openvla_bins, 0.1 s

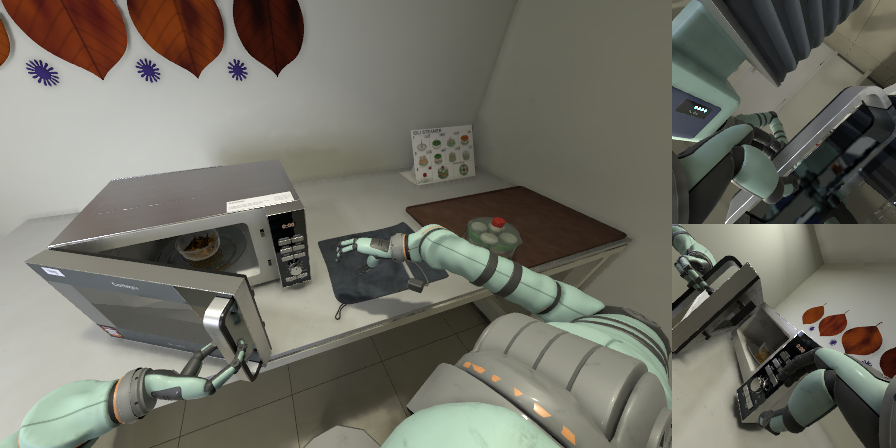R 32 97 541, -51 58 64, -80 -59 -10, 44, tips 13 11 105, 18 67 105, 4 67 106. L -187 213 401, 44 -47 77, -90 -27 35, 19, tips 13 -27 102, 17 -61 105, 3 -57 105. Base. Head -38 36. Camera 1569, 0 -81 -59

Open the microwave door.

110 129 131 128 128 128 115 128 128 128 128 127 128 128 127 128 121 138 115 128 134 133 56 128 128 128 128 128 128 128 128 128 128 128 128 128 128
